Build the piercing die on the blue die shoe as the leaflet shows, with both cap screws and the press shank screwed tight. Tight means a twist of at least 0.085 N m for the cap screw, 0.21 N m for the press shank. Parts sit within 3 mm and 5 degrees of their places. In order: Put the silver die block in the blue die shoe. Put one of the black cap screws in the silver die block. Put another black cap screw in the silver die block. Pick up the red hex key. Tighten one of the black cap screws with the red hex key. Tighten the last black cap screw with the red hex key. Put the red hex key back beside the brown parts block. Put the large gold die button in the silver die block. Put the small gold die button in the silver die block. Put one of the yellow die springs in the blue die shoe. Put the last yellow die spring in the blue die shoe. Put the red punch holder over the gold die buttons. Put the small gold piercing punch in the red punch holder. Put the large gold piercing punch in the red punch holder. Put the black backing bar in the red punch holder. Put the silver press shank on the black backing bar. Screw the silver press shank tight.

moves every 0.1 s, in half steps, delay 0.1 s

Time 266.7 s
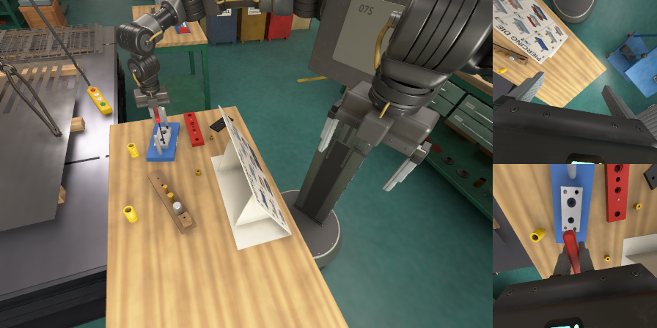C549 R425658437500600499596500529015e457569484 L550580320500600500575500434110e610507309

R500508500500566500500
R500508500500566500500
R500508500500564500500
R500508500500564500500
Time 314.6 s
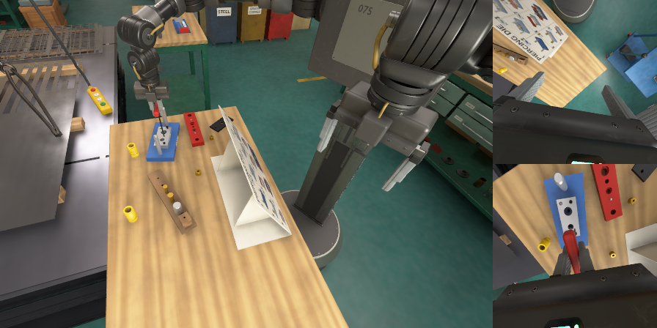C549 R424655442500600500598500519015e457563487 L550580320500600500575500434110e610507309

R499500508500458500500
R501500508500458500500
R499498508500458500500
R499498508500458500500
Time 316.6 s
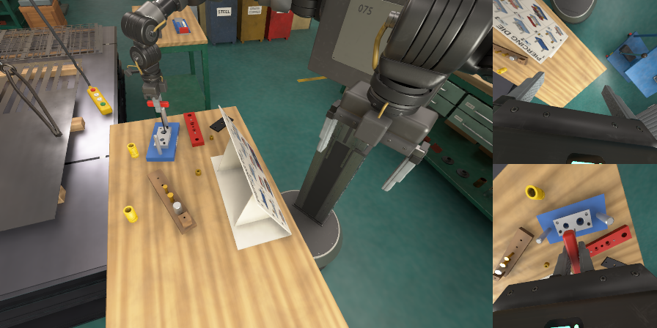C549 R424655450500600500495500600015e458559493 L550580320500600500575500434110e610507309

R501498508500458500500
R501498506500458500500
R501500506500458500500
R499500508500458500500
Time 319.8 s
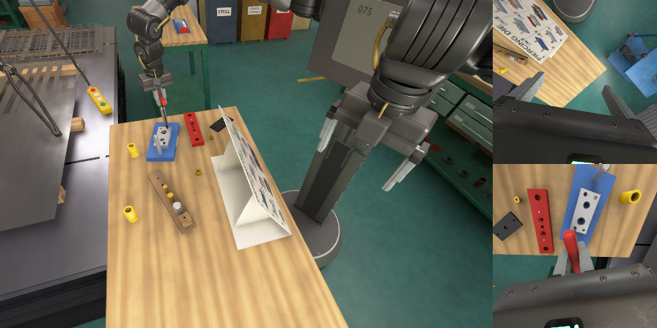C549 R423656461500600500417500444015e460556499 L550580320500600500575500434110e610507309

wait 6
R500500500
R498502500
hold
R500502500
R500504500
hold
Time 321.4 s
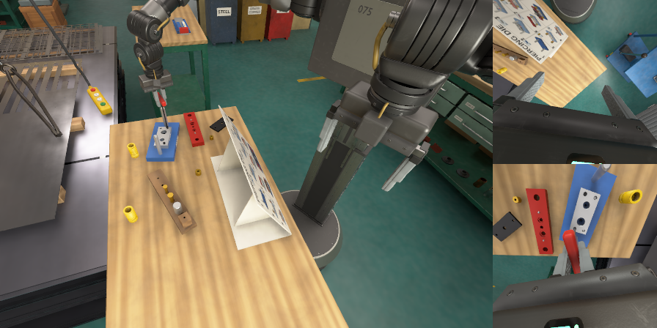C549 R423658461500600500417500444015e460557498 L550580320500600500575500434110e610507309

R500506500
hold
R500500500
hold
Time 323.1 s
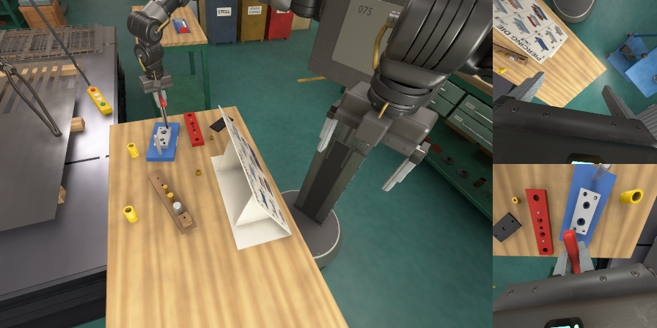C549 R423658461500600500415500447015e460557498 L550580320500600500575500434110e610507309

R500506502500576500500
R498506500502578500500
R498506500502580500500
R498506500502580500500
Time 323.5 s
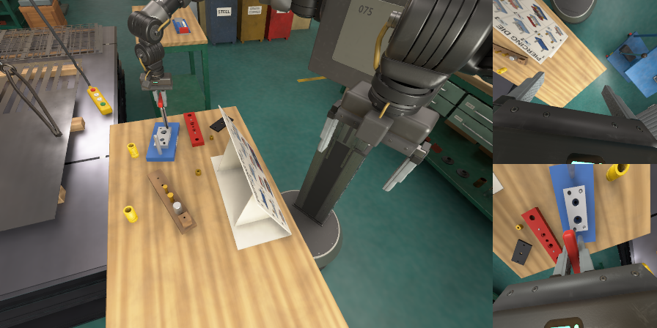C549 R423658461500600499400500491015e460558499 L550580320500600500575500434110e610507309

R500506502500580502500
R498506502500578500500
R498506502500578500500
R498506502500578500500
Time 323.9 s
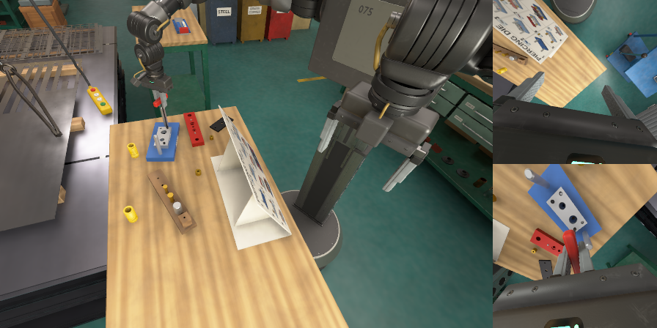C549 R423658461500600499410500543015e460560500 L550580320500600500575500434110e610507309

R500506500502580502500
R500506500502578502500
R498506500502578500500
R498506502500578500500
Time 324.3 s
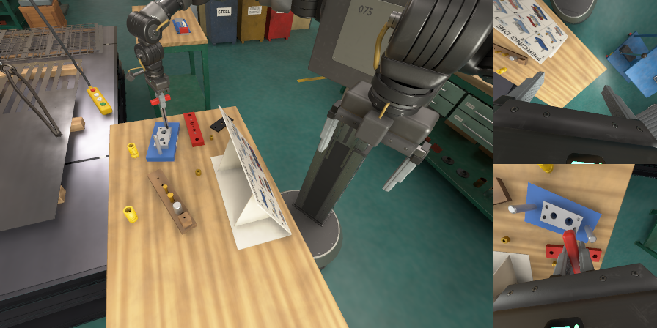C549 R423658461500600500443500582015e461561500 L550580320500600500575500434110e610507309

R498508502500578500500
R500506502500578502500
R500506502500580502500
R498506500502580500500
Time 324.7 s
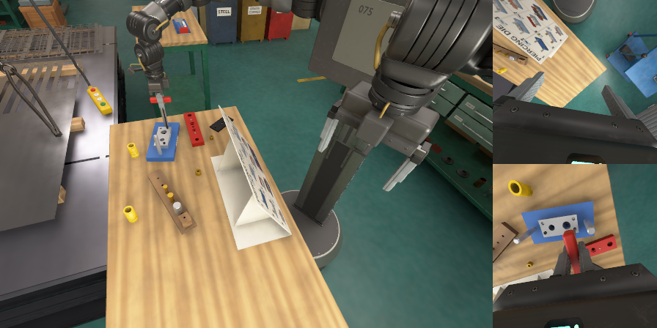C549 R423658461500600499491501600015e461562500 L550580320500600500575500434110e610507309

R498506500502580500500
R498508500502580500500
R498506502500578500500
R498506502500578500500
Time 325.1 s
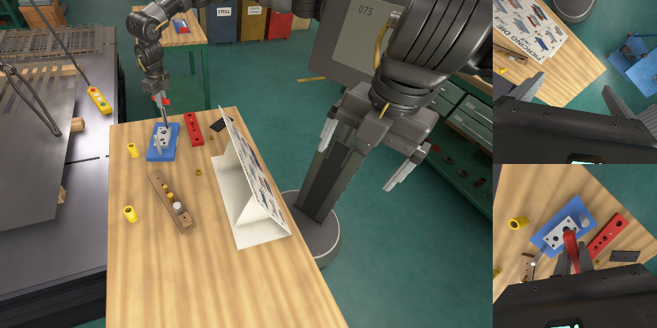C549 R423658461500600500543500590015e461564500 L550580320500600500575500434110e610507309

R498506502500578500500
R498506500502578500500
R500508500502578502500
R500506500502580502500
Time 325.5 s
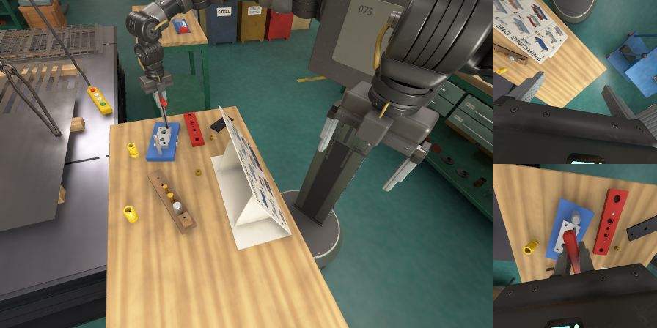C549 R423658461501600499582500557015e461565501 L550580320500600500575500434110e610507309

R500506502500578502500
R498506502500578500500
R498506502500578500500
R498508502500580500500
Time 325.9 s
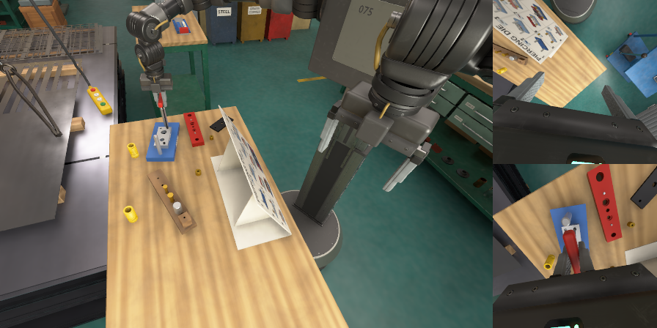C549 R423659461500600500600500509015e462566501 L550580320500600500575500434110e610507309

R498506502500578500500
R498506502500580500500
R498506500502580500500
R498508500502580500500
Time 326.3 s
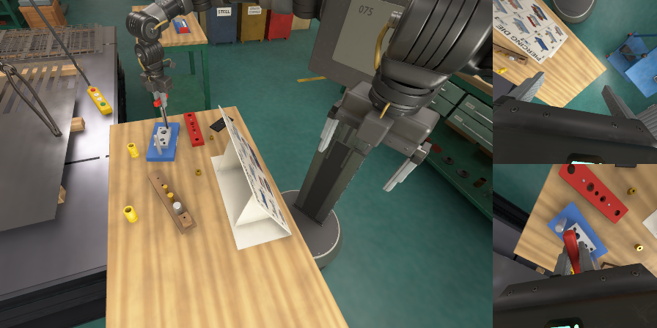C549 R423659461500600499591500458015e462567502 L550580320500600500575500434110e610507309

R498508502500578500500
R498506502500578500500
R500506502500578502500
R498506500502580500500
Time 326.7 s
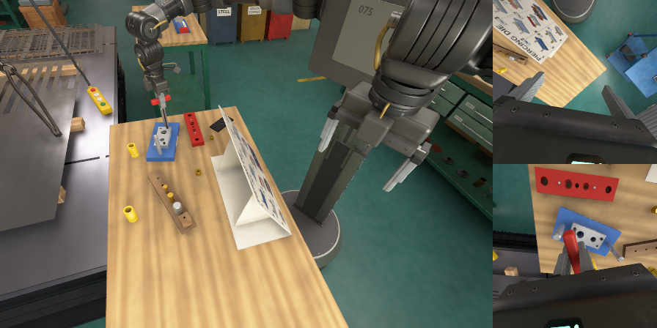C549 R423659461500600499557499418015e462568502 L550580320500600500575500434110e610507309

R498508502500578500500
R500508502500562500500
R500508502500532502500
hold
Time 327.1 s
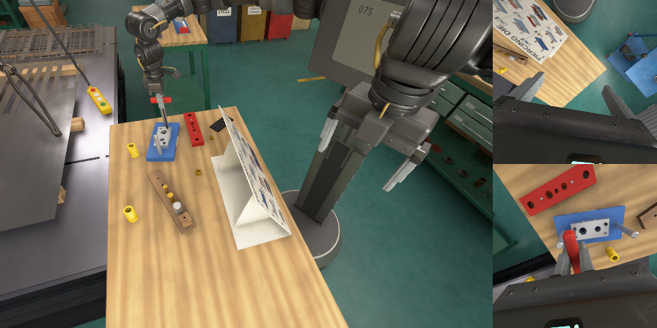C549 R423659461500600499511499401015e462569502 L550580320500600500575500434110e610507309

hold
hold
hold
hold
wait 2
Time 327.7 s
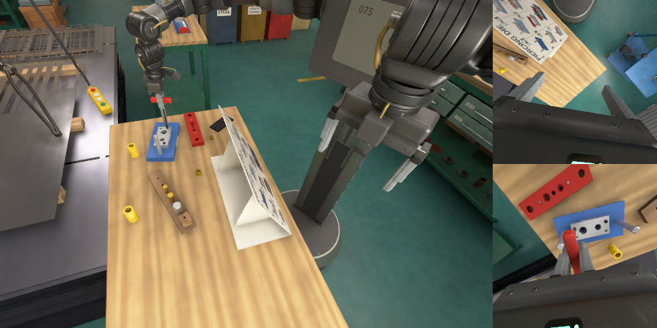C549 R423659461500600499507499400015e462569502 L550580320500600500575500434110e610507309

hold
R500502502
R500496502
R500492502502500500500
R500490500504492499500
R498490500504458499500
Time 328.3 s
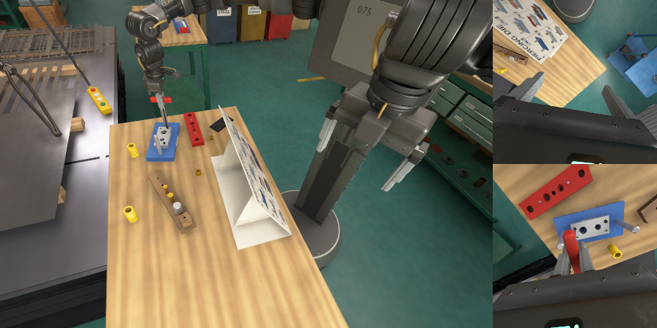C549 R423658461500600499507499400015e462569503 L550580320500600500575500434110e610507309

R502494500502420502500
R502498500500396500500
R502500498500388500500
R498500500500388498500
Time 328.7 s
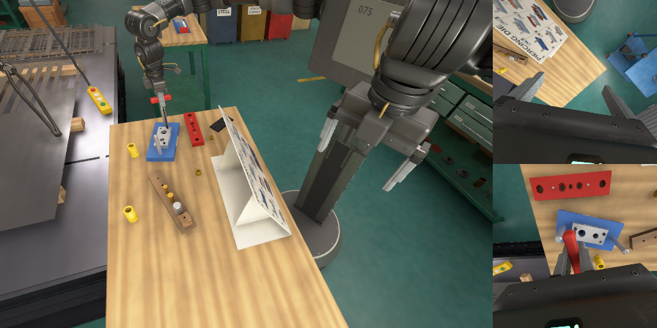C549 R423657461500600501556501417015e462569502 L550580320500600500575500434110e610507309

R500500500500386500500e495488497
R500498500500386500500
R500498500500386500500
R502498500500390500500
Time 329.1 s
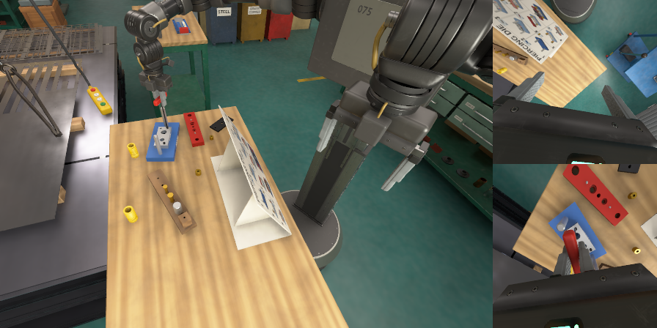C549 R423657461500600501597500478015e462567501 L550580320500600500575500434110e610507309

R502500500500388500500
R502500500500388500500
R498500500500386498500
R498498498500388498500
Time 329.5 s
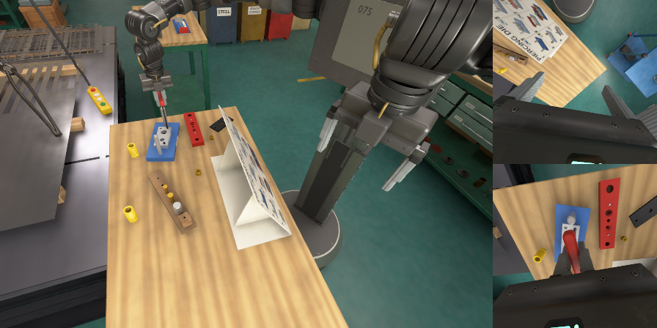C549 R423657461500600501587500550015e462566501 L550580320500600500575500434110e610507309

R500498498500388500500
R500500498500388500500
R500500500500388500500e497488496
R502500500500388500500
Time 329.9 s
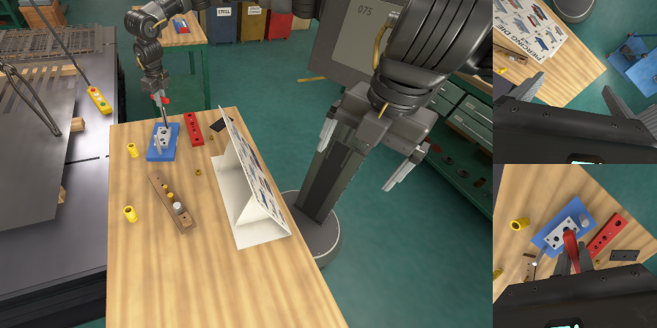C549 R423657461500600501530499595015e461566501 L550580320500600500575500434110e610507309

R502498500500388500500
R504500499500388500500
R500500500500390498500
R500500500500388498500
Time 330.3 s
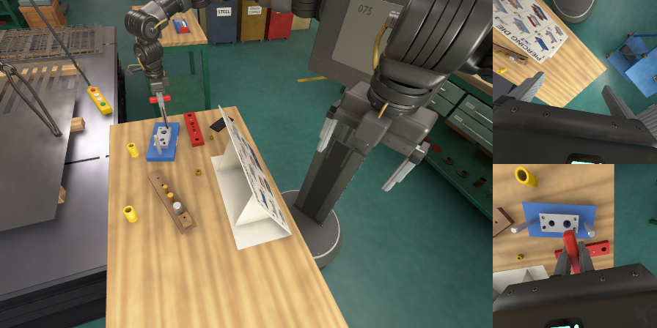C549 R423657461500600501457499590015e461564500 L550580320500600500575500434110e610507309

R500498500500388498500
R500498502498386500500
R500498502498386500500
R502500500500388500500
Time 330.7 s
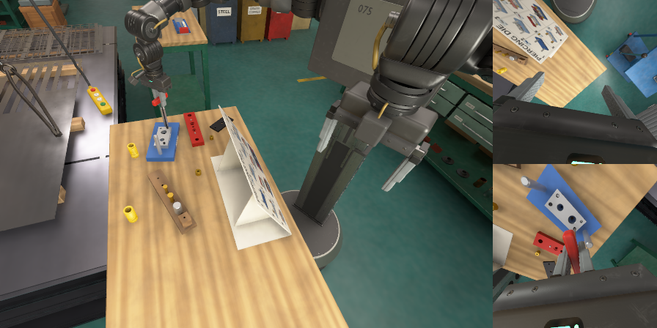C549 R423657461500600500407500537015e461563500 L550580320500600500575500434110e610507309

R502500500500388500500e495488495
R500498500500390500500
R500498500500396500500
R502498500500428500500
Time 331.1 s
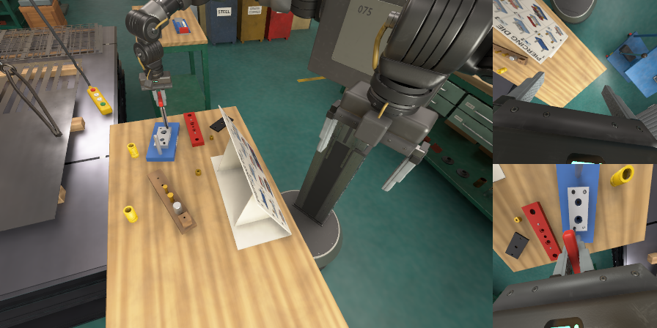C549 R423657461500600500407500464015e461561500 L550580320500600500575500434110e610507309

hold
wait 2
R500500500500500500500
hold
hold
